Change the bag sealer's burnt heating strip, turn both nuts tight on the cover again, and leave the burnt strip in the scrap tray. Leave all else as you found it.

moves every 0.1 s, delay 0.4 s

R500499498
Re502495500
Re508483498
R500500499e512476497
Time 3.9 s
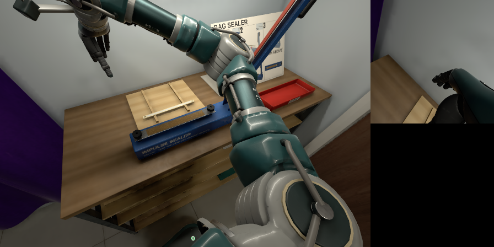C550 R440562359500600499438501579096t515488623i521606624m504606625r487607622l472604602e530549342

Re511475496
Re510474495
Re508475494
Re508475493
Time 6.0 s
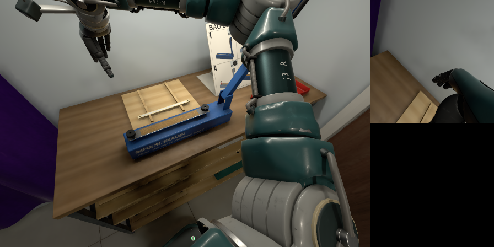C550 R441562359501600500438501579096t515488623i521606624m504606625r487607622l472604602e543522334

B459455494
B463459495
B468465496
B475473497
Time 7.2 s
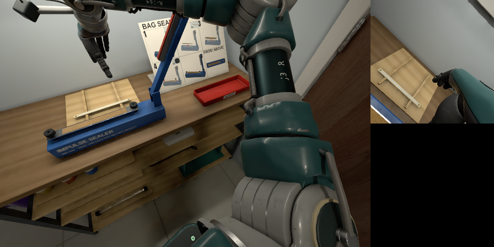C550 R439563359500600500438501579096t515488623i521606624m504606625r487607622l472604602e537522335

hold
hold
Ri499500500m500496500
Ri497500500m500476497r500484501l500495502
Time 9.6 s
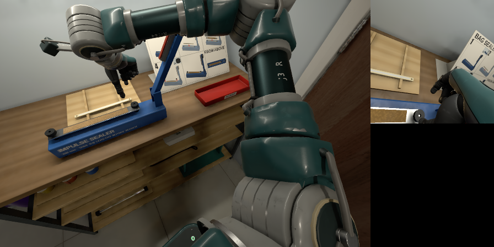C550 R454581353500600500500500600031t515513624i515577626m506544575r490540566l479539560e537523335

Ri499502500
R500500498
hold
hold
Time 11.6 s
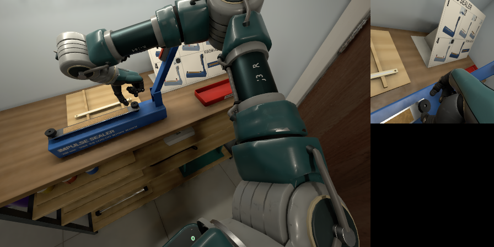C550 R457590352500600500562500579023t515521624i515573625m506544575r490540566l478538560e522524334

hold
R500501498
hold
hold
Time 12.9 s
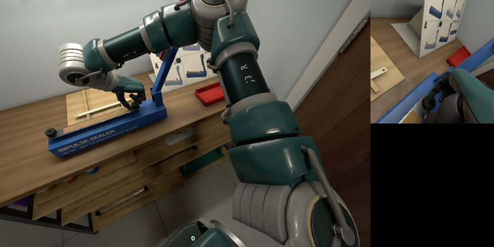C550 R457595351500600500551500586010t516529624i516566625m506544572r490540565l479539559e526524335

R499498498500444501500m500500497r500500497l500500498
R499499498501449501500i502476491m500500497l500500498e540516496
R499498498500455502500m500500497r500501497l500501498
R498498498500464501500
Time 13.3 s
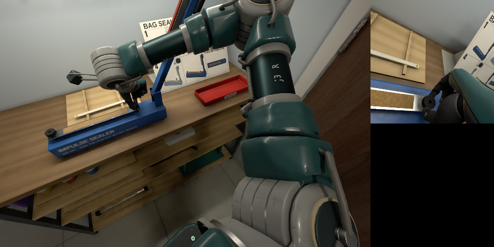C550 R457596352501600500471501596009t516531623i516566625m506544569r491540561l479539555e548527336

R498498499500479501500t505521492m500501498r499501498l500501498
hold
R499498498t505522492i503479492m500501499r499501499l500501499
Rt504521493i502480493r500502499
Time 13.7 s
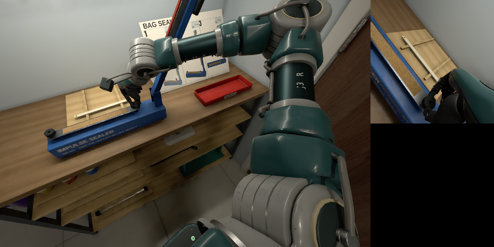C550 R457595352500600500416500554009t514531624i516565625m506544565r491541558l479540553e560533334

Rt503514496i501487496r500501500
R500498498500503500500t500503499i500497499r500499500
R500499499500510500500t500499500i501500500l500499500
R501499498499525500500t501499500i501501500r500499500e494507504
R501500498499537499500t501498500i501501500e487513508
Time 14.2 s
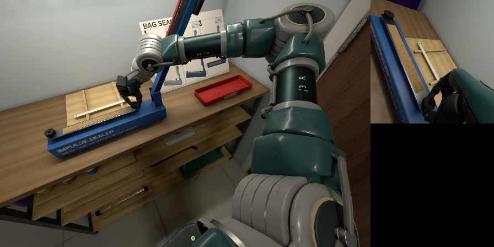C550 R457595352500600500410500543010t514530624i515565625m506545563r490542556l478542551e561534334

R501501499500546499500t501498500i500502500
R500500499500552499500t500496500i500502500
R500499498501555500500
R499499498501556499500t500499500i500499500
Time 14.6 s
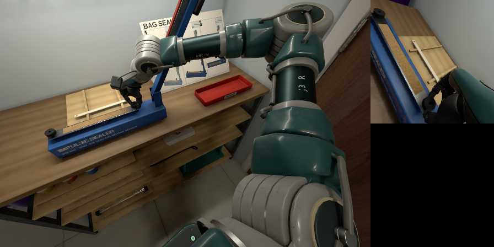C550 R457595352500600500422500563013t514528624i516568625m506545563r490541556l478541551e558536336

R499500498500556499500i499499500m500499505r500499502l501500501
R499500498500557499500t501499501i498500500m500499509r500499506l501499505e447493497
R500500498500557499500t501504501i499501500m500499510r500500509l501498508e449484491
R500499498500556499500e452479486
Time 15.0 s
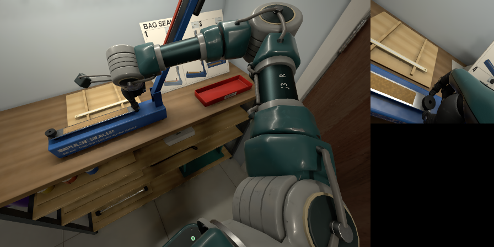C550 R457596352499600500486500599018t514524624i516570625m506545563r490541556l478541551e540533338

R499498498500542499500t500505500e466485488
Rt500504499i500494499
R501499500500490500500t501509497i501488497m500500497r500500498l500501498
R502499500500464500500t502514496i502483496r500500497l501500497
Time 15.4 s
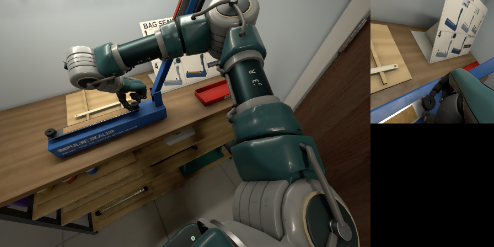C550 R457596351499600500563500578016t515526625i515570625m506543573r490540564l479539558e519527335

R501499499500449500500t501512496i502488497m500500497r500500497l501500497
R500499499500444500500t501513496m500500497r500500497l501501497
R500499500500443500500t501514496i502487497m500500497r500500497l500500498
R500499500500442500500t501512497i502489497m500500497r500500497l500500498
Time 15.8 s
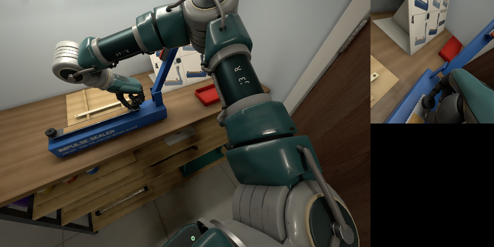C550 R457595351500600500572500569011t515529624i515567625m506543572r490540564l479539558e521525334

R499499499500443501500t500507499i501494499m500500497r500500497l500500498
R499499499500443501500t500506499i501495499m500500497l500501498
R499499499501446501500m500500497r500501498e544517496
R499499499501452501500m500501498l500501499
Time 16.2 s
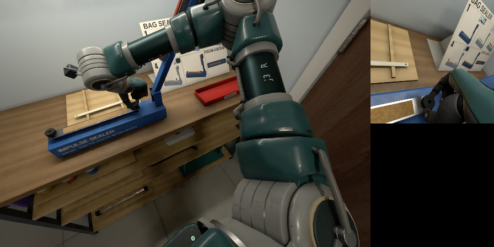C550 R457595352500600500499500600010t515530624i515566625m507543568r490540560l479539555e541527336

R498499499500459501500
R499499499500475501500t500502500i500498500m500500501
R499499498500495501500t501500500i500501500r500499501l500499501
R499499497500518500500t500499500i500502500
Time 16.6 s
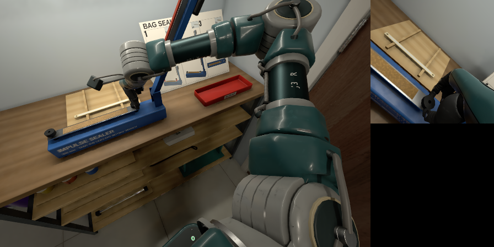C550 R457596352500600500428500569011t515529624i515567625m507544565r490541558l479540552e558533335

R500500497500535499500t500499500i500502500
R500500498500545499500t501498500i500502500
R500500499500552500500t501496500i500503500
R500500499501556500500t500496500m500499502r500500501l501500501
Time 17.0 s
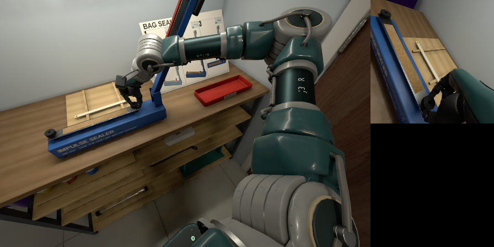C550 R457596352500600500413500550013t514527625i515568625m507544565r490540558l478540552e560535335

R500499499501557499500t500497500i500501500m500499505r500500503
R500499498501557499500m500500506r500500504l500500502e444489499
R500499498501557499500m500501506r500499503l500500504
R500499499501557498500t501501500i500498500m500501504r500500503
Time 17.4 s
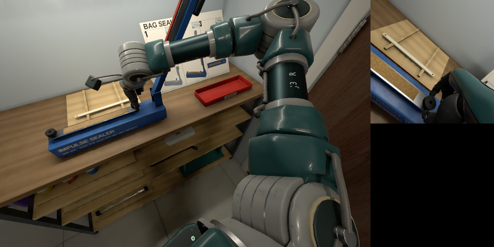C550 R457596352499600499462501593018t515525625i515571625m507544565r490540558l478540553e546530337

R500499499500557498500e452498493
R499499498500547499500t500506500i500495500r499501503l500500503e463494491
R499498498501524499500i500495500
R501498499t500505500i500498500
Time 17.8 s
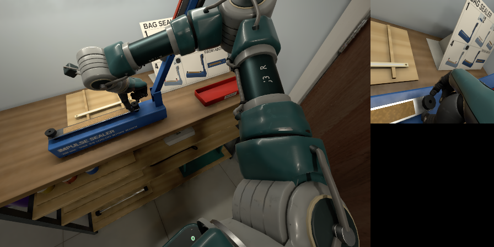C550 R457595351499600500551501586019t515523625i515571625m507544573r491539563l479539557e525527336

Rt500503499i500495499l501500500
Rt501507498i501491498m500500498r500500497l501500498
Rt501512496i502487496m500500497
Rm500500497r500500497l501500497
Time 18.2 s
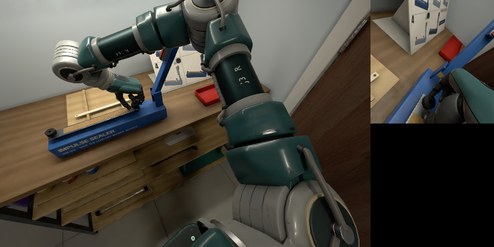C550 R457595351500600500581500558013t515528625i515568626m507544574r490540566l478539560e516525334

R500499499500490500500t501513496i502486496m500500497r500500497
R501499499500469500500t501514496m500500497l500500498
R502498499500452501500i502486496m500500497r500500497l500500498
R502498499500445501500i502485496m500500497l500500498
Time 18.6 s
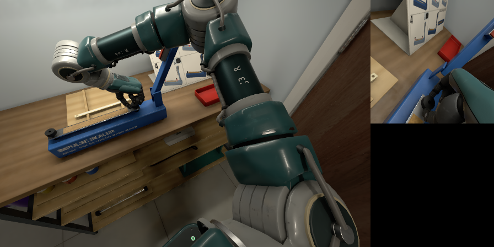C550 R457595351500600500581500559010t515530624i516566625m507544571r490540564l479540558e516525334

R501499499501443500500t501514496m500500497r500501497l500501498e550500503
R500499499501442500500m500500497r500501497l500501498
R500499499500443501500
R500499500500445501500t499514496m500501498r500501498l500501498
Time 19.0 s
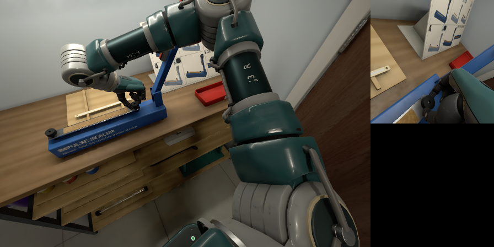C550 R458595351500600499544500590010t516530624i515566625m507544568r490540560l479540555e529524335

R499499499500447501500e545518497
R499499499500452501500
R499499500500457501500i503484495r500502499
R499498500500470501500t500507498i501492498r500501500
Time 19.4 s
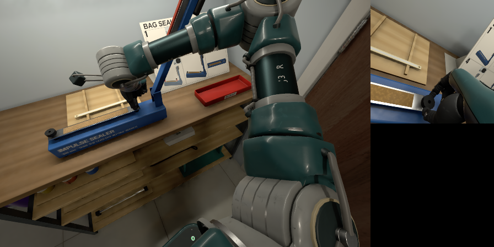C550 R458595352500600500454500589010t516530624i515566625m507544564r490541557l478541552e550529336

R499498499500488501500t501500500i499500500r500499500
R499499498500509501500t501499500i500501500
R499500497499528500500t500499500i500502500e492508505
R500500497499540500500t500499500i500502500e483512508
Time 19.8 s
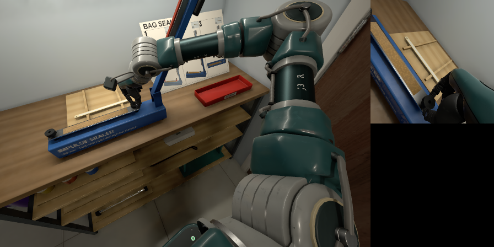C550 R457596352500600500414500550010t515530624i515566625m507545563r490542556l478542551e560534335

R500501498500548500500t500498500i500502500
R500500498500553499500t500497500i500503500
R499499498500556499500t500496500i500502500m500499502r500500502l500499501
R499499498500557499500t500498500i500499500m500499505r500500504
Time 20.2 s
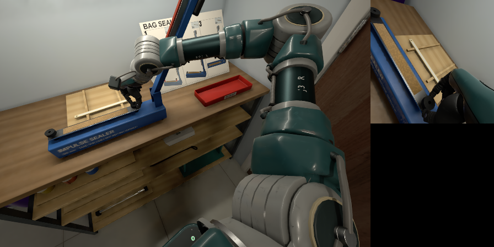C550 R457595352500600499431500572014t515527624i515569626m507545563r490541556l478542551e557537336

R499500499501557499500m500498507r500501505l501498505e445492500
R500500498501557499500t499502500i500497500m499500509r500499508l501498508e446490495
R500500498500557498500t499504500i500494500m499500506e448480488
R500498499500555499500t500504500e453480485
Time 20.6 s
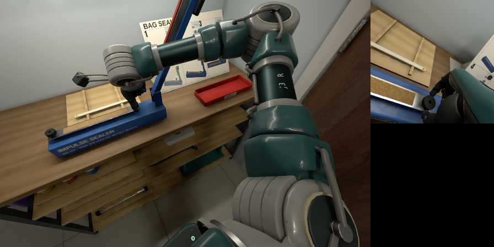C550 R457595352499600499492501600018t515524624i515571626m507544564r490541557l478541552e538533339

R499497499501536499500t500501500i500498499
R500499498500511499500t501503499i501494498l500501499
R501500498500482500500t501509498i502488497m500500497r500500497l501500498
R501499499500459500500t501507498i501491498l501500497
